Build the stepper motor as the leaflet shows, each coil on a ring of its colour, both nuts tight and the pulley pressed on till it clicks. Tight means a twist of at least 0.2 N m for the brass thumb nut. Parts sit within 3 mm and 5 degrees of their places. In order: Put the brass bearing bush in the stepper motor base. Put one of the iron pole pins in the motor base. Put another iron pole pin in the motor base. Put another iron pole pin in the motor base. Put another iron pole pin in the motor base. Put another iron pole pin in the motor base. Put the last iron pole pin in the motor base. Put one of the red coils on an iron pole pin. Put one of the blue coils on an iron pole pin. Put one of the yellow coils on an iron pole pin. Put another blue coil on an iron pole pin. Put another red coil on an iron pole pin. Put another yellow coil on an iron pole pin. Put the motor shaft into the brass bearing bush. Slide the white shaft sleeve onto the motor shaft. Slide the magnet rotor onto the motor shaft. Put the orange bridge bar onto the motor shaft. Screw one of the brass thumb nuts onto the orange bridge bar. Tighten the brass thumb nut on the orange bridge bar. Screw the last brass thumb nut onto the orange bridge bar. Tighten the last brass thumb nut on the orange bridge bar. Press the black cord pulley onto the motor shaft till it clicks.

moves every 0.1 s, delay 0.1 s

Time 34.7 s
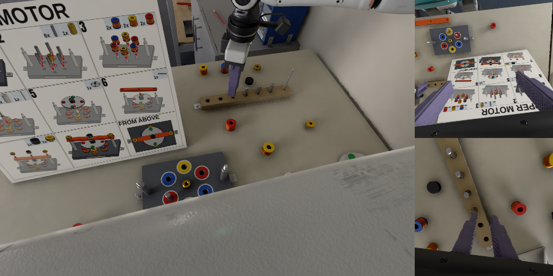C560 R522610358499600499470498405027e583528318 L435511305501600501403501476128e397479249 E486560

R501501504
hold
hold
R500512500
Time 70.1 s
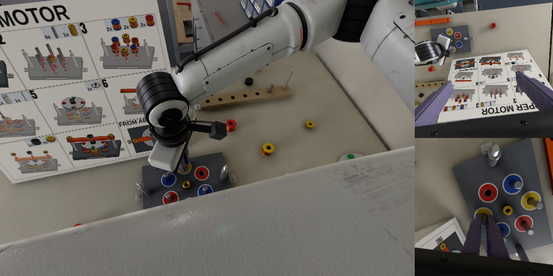C560 R485620299499600503470502405010e553531321 L435511304501600501403501476128e397479249 E486560

R501504497
R501504498
R501504499
R501504500
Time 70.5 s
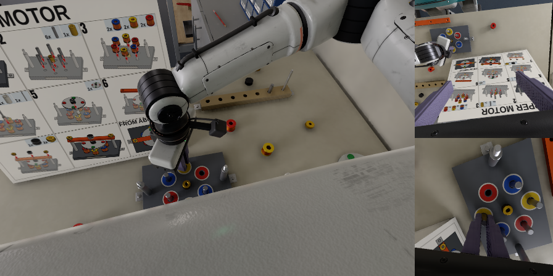C560 R485620299499600501470501404010e553531322 L435511304501600501403501476128e397480249 E486560

hold
hold
R500503498
R499504498
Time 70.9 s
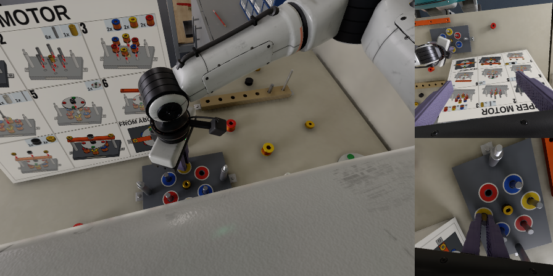C560 R485620299499600500470500404010e553532322 L435511304501600501403501476128e397480249 E486560

hold
R498504498
R497503498
R496503498
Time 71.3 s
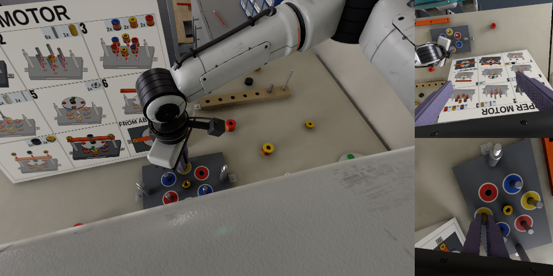C560 R484620299500600500470500405010e552532322 L435511304501600501403501476128e397480249 E486560

R495503498
R494503498
R493503498
R492503498
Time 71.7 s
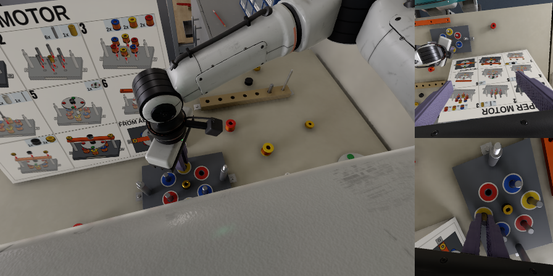C560 R484620299501600501470501405010e551532322 L435511304500600501403501476128e397480249 E486560

R493503498
R496503499
R498503499
R499503499
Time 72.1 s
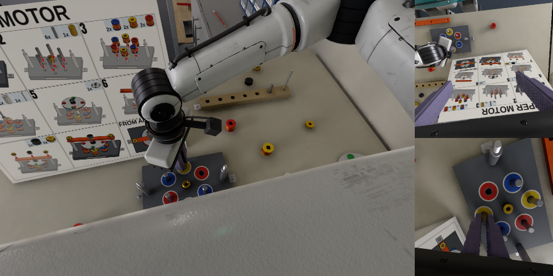C560 R484620300501600500470501405010e551532321 L435511304501600501403501476128e397480249 E486560

R500503499
R501503499
R502503499
hold
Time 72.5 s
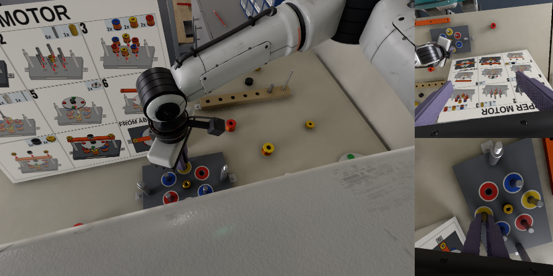C560 R484620300499600500470500404010e553532322 L435511304501600501403501476128e397480249 E486560

hold
R502504500
R501504500
hold
R500504501
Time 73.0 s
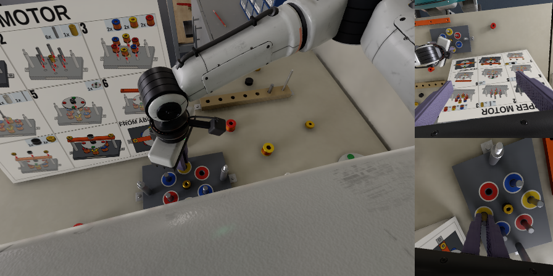C560 R484620300498600500470499404010e553532322 L435511304501600501403501476128e397480249 E486560

R500504502
R500504503
R500504504
R500503505501500500500
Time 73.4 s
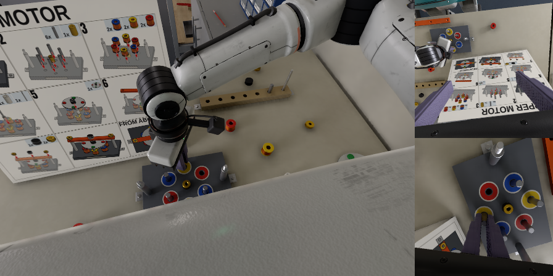C560 R484620300499600499471499404010e553532322 L435511304501600501403501476128e397480249 E486560

R500503506
R500503508
R500503509
R501503510
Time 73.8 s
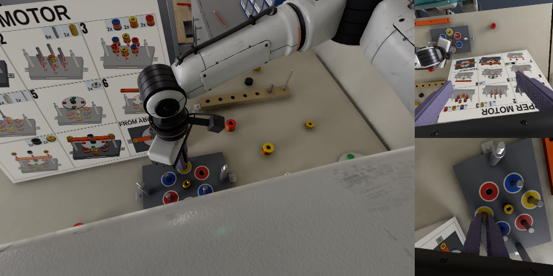C560 R484620300499600498471498404010e553532322 L435511304501600501403501476128e397480250 E486560

R501503509
R501503507
R501503505
R501503503
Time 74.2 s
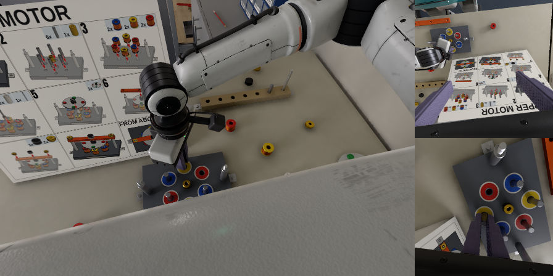C560 R484620300498600497471497404010e554533322 L435511304501600501403501476128e397480250 E486560

R501503501
R501503500
R501504499
hold
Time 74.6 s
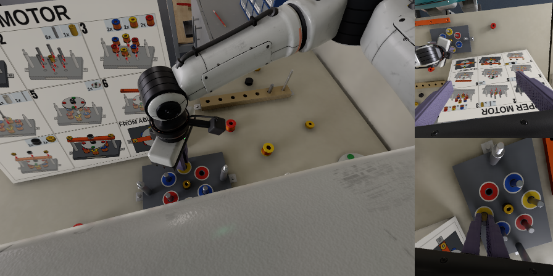C560 R484620300498600500471499404010e553532322 L435511304501600501403501476128e397480249 E486560

R501503498
hold
R501504499
R502504500
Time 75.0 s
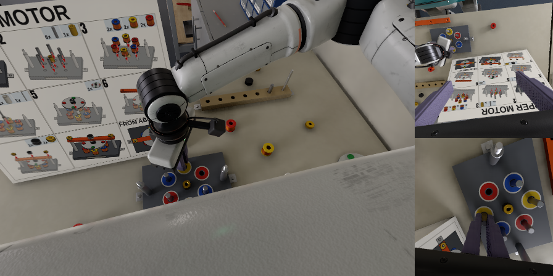C560 R484620299499600501471500404010e553532322 L435511304501600501403501476128e397480249 E486560

R503504500
R504504500
hold
R505504501
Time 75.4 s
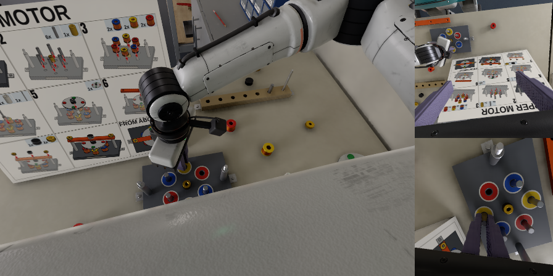C560 R484620300498600500471500404010e554532322 L435511304501600501403501476128e397480249 E486560

R506504501
R507504500
R508504500
R508504501
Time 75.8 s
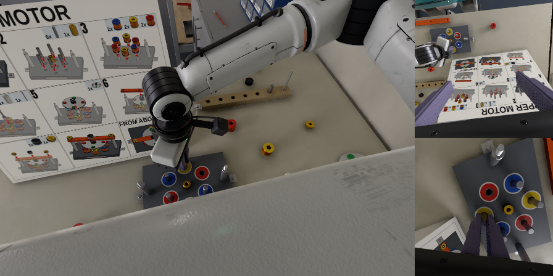C560 R485620300497600500471499404010e555532322 L435511304501600501403501476128e397480249 E486560

R508504501
R509504500
hold
hold
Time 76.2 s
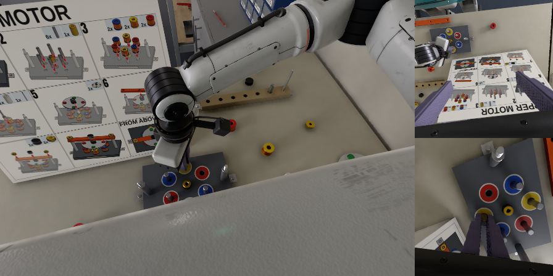C560 R485620300496600500471499404010e556532322 L435511304501600501403501476128e397480249 E486560

hold
hold
R500500500500500500515 L501497501
R500500500500500500513
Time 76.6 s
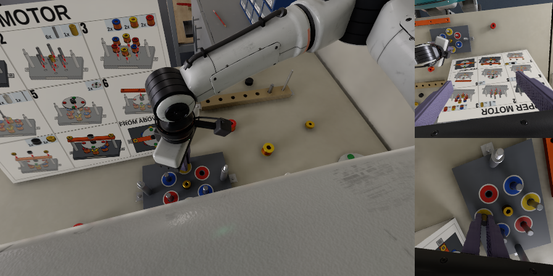C560 R486620299496600500471499404010e556532322 L435511304501600501403501476128e397480249 E486560

L501499500
hold
R500500500
hold
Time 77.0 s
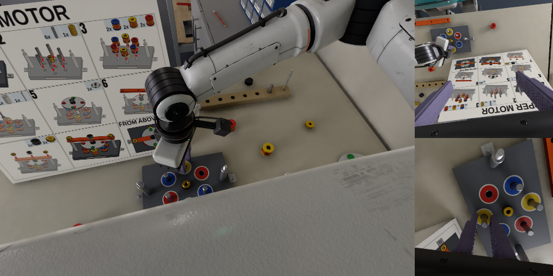C560 R485620299496600500471499404023e556533322 L435510304501600501403501476128e397479249 E486560

R503494500500500498500
R505485501500500497500
R512482509
R524484522500500499500
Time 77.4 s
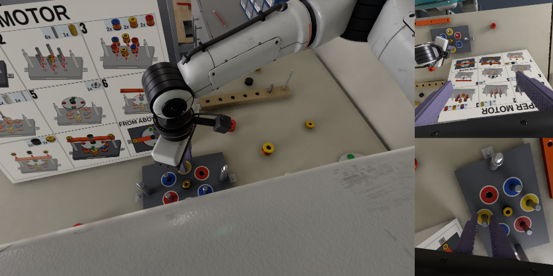C560 R486617300498600500471500404023e556531322 L435510304501600501403501476128e397479249 E486560

R533488533500501499504
R537493538
R538497539e542494493
R539499539
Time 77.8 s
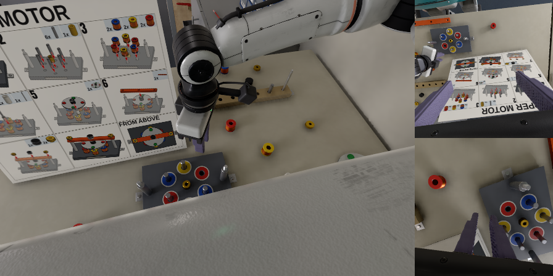C560 R499611312499600500470500405028e572528321 L435510304501600501403501476128e397479249 E486560

R539500538500500499500
R539499537
R539499536
R539500537501500499500e524499490
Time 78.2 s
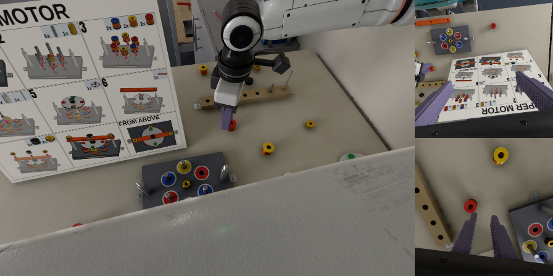C560 R517610329500600499470499405028e588527316 L435510304501600501403501476128e398479249 E486560

R539500537e519498491
R538498538500500499500
R538498538500500499500
R538498539
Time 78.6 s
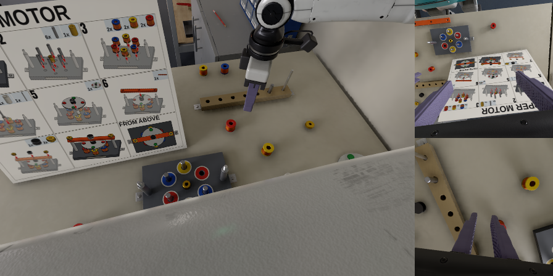C560 R534610345500600499470499404028e598527312 L435510304501600501403501476128e397479249 E486560

R538499538501500499500
R537499536
R531500531501500499500e500500500
R522502523e497499502
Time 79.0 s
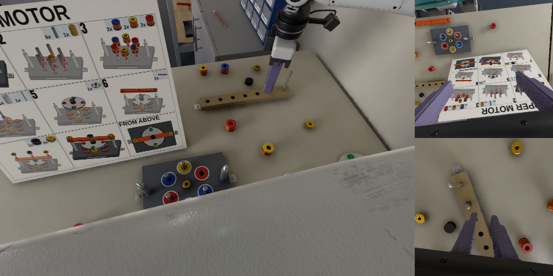C560 R551610362501600499470500404028e601529310 L435510304501600501403501476128e397479249 E486560

R512502514
R505502505
hold
R500500500
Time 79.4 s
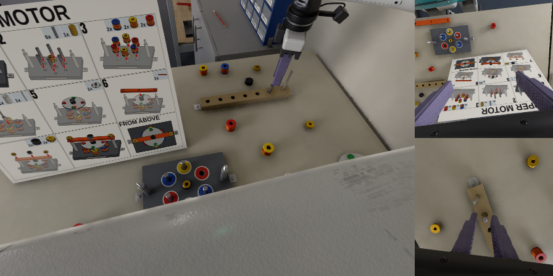C560 R557611369501600500470500404028e600529310 L435510304501600501403501476128e397479249 E486560

hold
hold
R497508500
R495517500500500501500
R497520500
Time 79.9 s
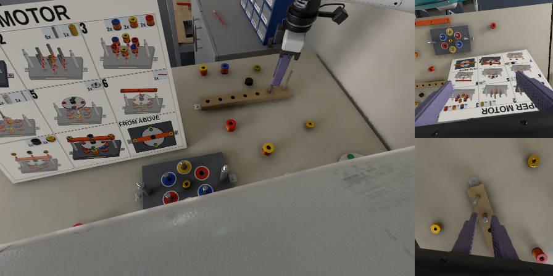C560 R557612369502600500470501404028e600529311 L435510304501600501403501476128e397479249 E486560

R500517501
R500513500
R500509499
R500505499
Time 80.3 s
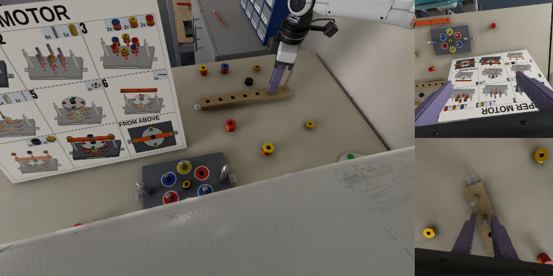C560 R556619369501600500470500405028e599533311 L435510304501600501403501476128e397479249 E486560

hold
R500500500
R500500500500500500472
hold
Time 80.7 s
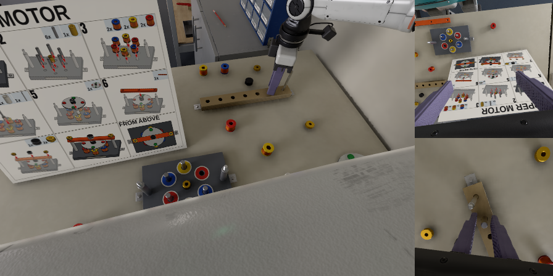C560 R556621369501600500470500404028e599534311 L435510304501600501403501476128e397479249 E486560

hold
hold
R500498501
R499489500
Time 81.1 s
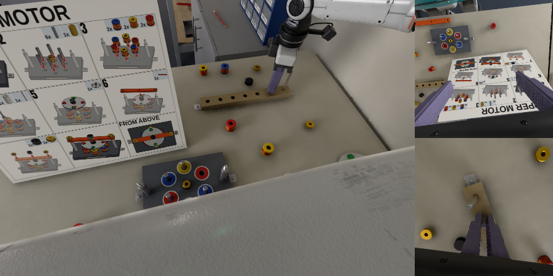C560 R556621368501600500470500404010e599534311 L435510304501600501403501476128e397479249 E486560

R498480499
R496479492
R491483482e508489495
R484490468e510489493
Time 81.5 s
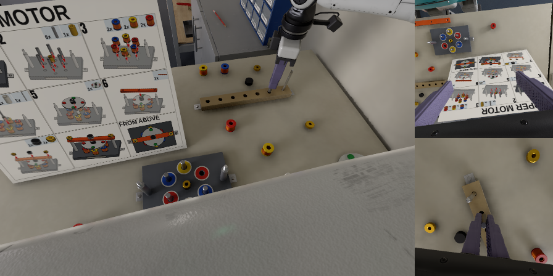C560 R555613366501600500470501405010e601531310 L435510304501600501403501476128e397479249 E486560

R478497455
R476501451
R475502452
R472502452
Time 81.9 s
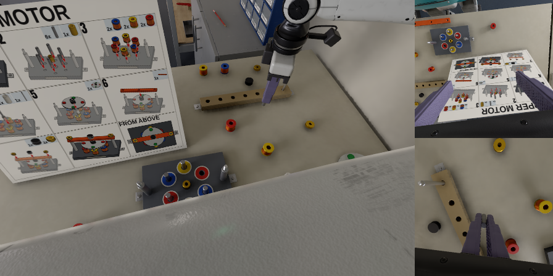C560 R545612347501600501470501405010e605528307 L435510304501600501403501476128e397479249 E486560

R470502453
R467503454e485498510
R464503456e479497513
R463503457 Le501498498
